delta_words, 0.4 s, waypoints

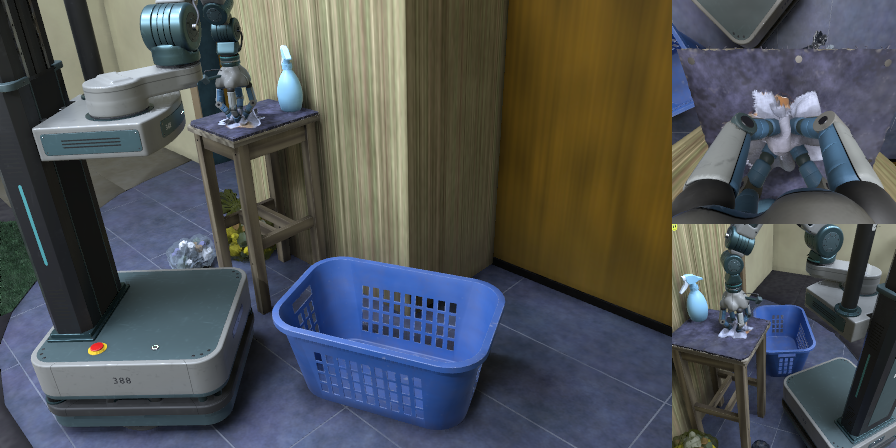R -345 522 1810, 0 100 0, 5 0 100, 18, tips 0 -16 157, 19 0 157, 0 20 157, -16 0 156. Camera 1190, -3 46 89, 100 7 0

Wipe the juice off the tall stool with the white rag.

R right 44 down 3 near 46 tipnear 1 close 15t500522487i468500480m500471482r527500482
